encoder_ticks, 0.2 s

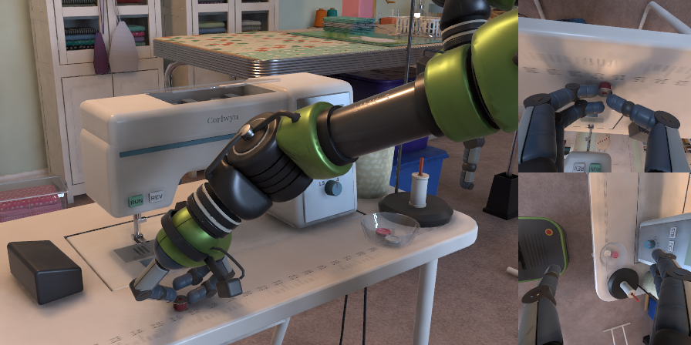R joints -35 3 94 21 -112 33, 401 50 165, 26 18 -95, 96 6 28, 126, tips 0 -75 146, 12 74 147, -12 74 147. L joints 20 -3 67 -52 -37 -65, 481 397 12, 47 -1 -88, 1 100 0, 5, tips 0 11 130, 12 -16 131, -12 -7 130. Torso joints 764. Camera -98 676 391, 78 -54 -32, -57 -82 1
1646,2084,3113,2282,768,2419,126,0,-75,146,12,74,147,-12,74,147,2273,2016,2816,1456,1624,1313,5,0,11,130,12,-16,131,-12,-7,130,764

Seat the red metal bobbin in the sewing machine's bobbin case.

1646,2084,3113,2282,768,2419,126,0,-75,146,12,74,147,-12,74,147,2272,2012,2830,1465,1618,1302,0,0,7,127,12,-11,129,-12,-7,129,764
